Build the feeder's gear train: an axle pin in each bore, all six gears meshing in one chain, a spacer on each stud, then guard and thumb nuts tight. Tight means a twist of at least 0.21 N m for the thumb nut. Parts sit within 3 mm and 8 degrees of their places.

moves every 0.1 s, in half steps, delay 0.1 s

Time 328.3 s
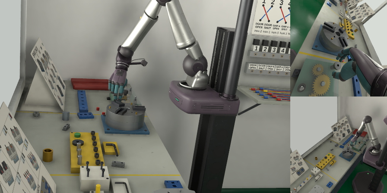C517 R482636684499600500492500400044t515517625i524576625m506576625r490540566l479539559e520512682

R502500501501394498500
R502500501501406498500
R500498500501418498500
R500500500500436497500
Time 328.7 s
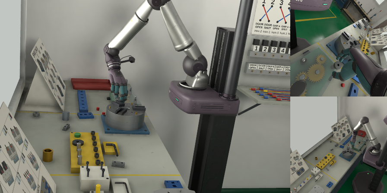C517 R482636684499600500549500413044t515517625i524576625m506576625r490540566l479539559e514517680

R500498500498450499500
R500498500500470500500
R502498501500484500500
R502498501
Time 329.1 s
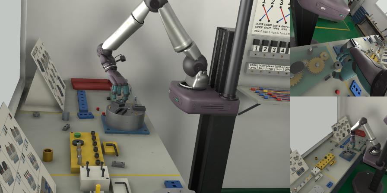C517 R482636684500600500574500433044t515517625i524576625m506576625r490540566l479539559e511519677

R502498501
hold
hold
R502498501t500505500i500496500m500495500
R502496501
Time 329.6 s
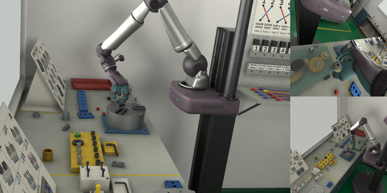C517 R482636684500600500576500435044t515517625i524576625m506576625r490540566l479539559e511519677

Rt500505500i500496500
Rt500505500i500496500m500495500
Ri500496500m500495500
Rt499504500i500496500m500495500
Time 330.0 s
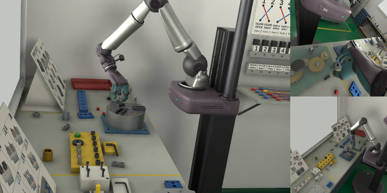C517 R482636684500600500576500434033t516523625i524572625m506571625r490540566l479539559e512519677

Rt499505500i500496500m500495500
Rt500505500i500496500m501500500
Rt500505500i500496500m500501500
Rt500502499i500501500m500498499
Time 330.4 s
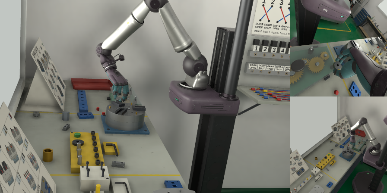C517 R482636684500600500576500434024t515528625i524567625m507568626r490540566l479539559e512519677

Rt501509497i499497499m499494498r500500499l500500499
R502500501500502500500t501514495i499494498m499491497r500500497l500500497
R502500501500510500500t501514496l501500497
R502500501500520500500r500500497
R502498501500536500500t501514497i499494499r500500497l501501498
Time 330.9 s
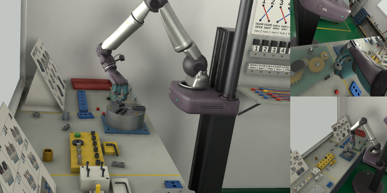C517 R482636684501600500574500432022t515529624i524566625m506566625r490540563l479539557e512519677

R502498501500550500500l500500498
R502498501500566500500t502515496r500500497l500500498
R503500503499580502500i499493498m501492498r500501497l500500498
R503500503499588502500l500501498
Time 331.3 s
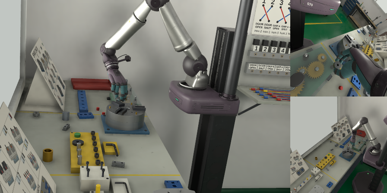C517 R482636684501600500552500414021t514529624i524566625m505565625r490540560l479540554e513518679

R503500503500594500500t502516495m500492497r500501497l500501498
R503500503500596500500t503517495i498492498l500501498
R503500503500596500500t503519494i498491497m500490496r500501498
R503498503502596501500m500491497l500501499
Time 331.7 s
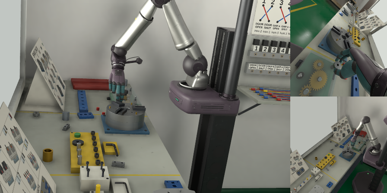C517 R482636684500600500495500400021t514530624i524566625m506565625r490541557l478541551e519513681

R503498503502596501500r500502499
R503498503502596501500
R503498503500596500500
R502498501499596502500
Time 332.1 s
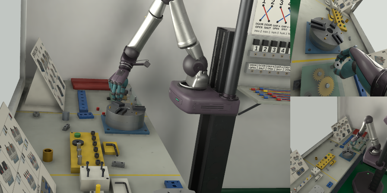C517 R482636684500600500445500417021t515530624i524566625m506565625r490543556l478542551e527508681

R502498501499596502500
R502498501502596501500
R503498503500596500500
R504498501500594500500
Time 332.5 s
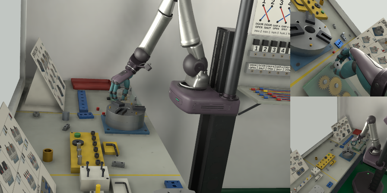C517 R482636684500600500410500457021t515529624i524566625m506564625r490543556l478542551e536505680

R504498501500590500500
R504498501500584500500
R504500501500580500500
R504500501500580500500
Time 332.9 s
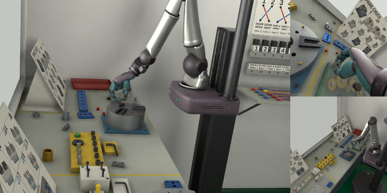C517 R482636684500600500400500498020t515530624i524566625m506564625r490543556l478542551e541504674

R503500503501578498500
R502500501500578500500
R502500501500582500500
R502500501502588501500
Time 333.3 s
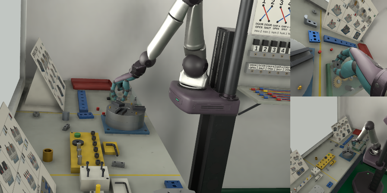C517 R483636684501600500411501546020t516530624i524567625m506564625r490543556l478542551e548510650

R502498501502594501500
R500498500500596503500
R500498500500596503500
R502498501502596501500
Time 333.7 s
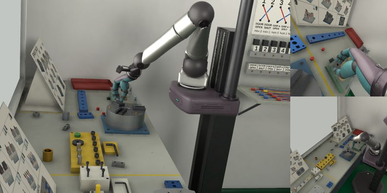C517 R482636684501600500441501581020t516530624i524566625m506564625r490543556l478542551e554524627

R502498501502598501500
R502498501501598498500
R502498501500598500500
R502498501501596498500
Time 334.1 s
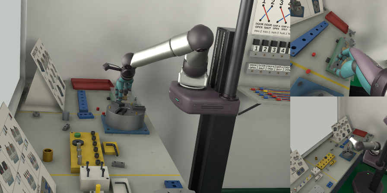C517 R482636683500600500491500600020t516530624i524567625m506564625r490543556l478542551e554545611

R500498503500596500500
R500500503498596499500t500518494i498490497
R500500503498596499500
R500498503498594499500
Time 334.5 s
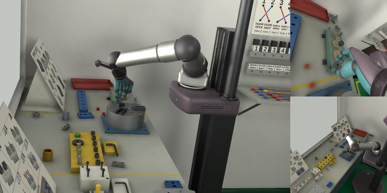C517 R482636683499600500543500590020t515530624i524566625m506564625r490543556l478542551e543555609

R502498501498586499500
R503498503498576499500
R503498503498562499500
R503498503498548499500
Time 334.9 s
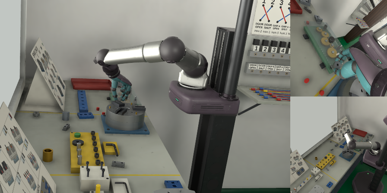C517 R482636684500600500580500560020t514530624i524566625m506564625r490543556l478542551e530559613

R503498503500532500500
Rt502517495i498491498m500493497
Rt501508498i499496499m500497499
Rt500499500i500501500m500501500
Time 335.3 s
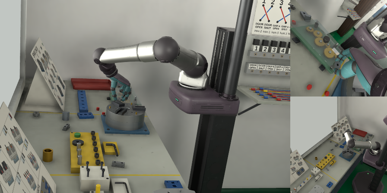C517 R482636684500600501589500545021t514529624i524566625m506564625r490543556l478542551e524560615

Rt500498500i500503500m500503500
Rt500496500i500505500m500505500
Rt500489500i500511500m500512500r500498502l500499501
Rt501489499i500508500m500509500r500499504l501498505
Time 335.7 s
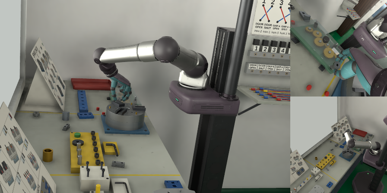C517 R482636684500600501589500545028t514526624i524570625m506568625r490543556l478542551e524560615

Rt501493500i499504500r500497505l500499504
Rr500499506l500499503
Rl500500502
Rr500500504
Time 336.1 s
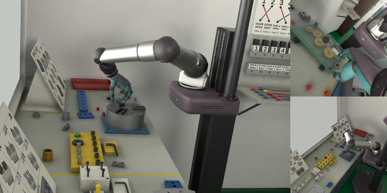C517 R482636684500600500589500545044t515517624i524576625m506576625r490540563l478540555e524560615

Rl500500502
Rr500500502
Rl500500502
hold
Rl501499502
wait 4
R502500504
hold
hold
hold
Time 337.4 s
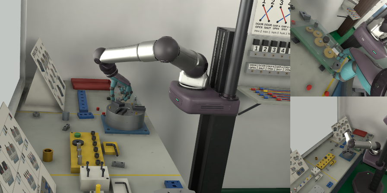C517 R482636684500600500589500545044t515517624i523576625m506576625r490540566l479539560e524560615

R502498501500486500500
R502498501500470500500
R502498501500448500500e545496477
R503500503500428500500e564492473
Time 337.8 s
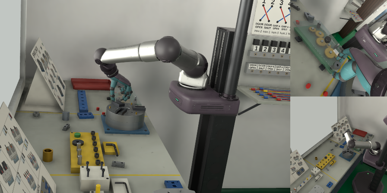C517 R482636684500600500583500556044t515517624i523576625m506576625r490540566l479539560e527559614

R503500503500406500500e585482469
R503498503500388500500e603468473
R503498503500376500500e611454482
R503498503500372500500
